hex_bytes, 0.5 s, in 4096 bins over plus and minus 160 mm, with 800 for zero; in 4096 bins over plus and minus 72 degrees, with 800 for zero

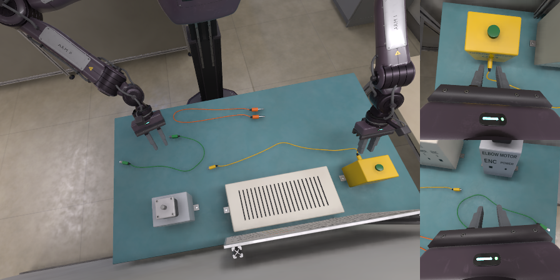R -254 726 282, 25 79 -56, -91 0 -42, 30. L 510 768 256, 9 87 -48, -98 1 -17, 27. Base. Camera 873, -8 92 37, 100 9 0

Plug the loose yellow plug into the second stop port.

8097F08047FD7FF7FEB9D7FE7EF80E800800800C218007D3800
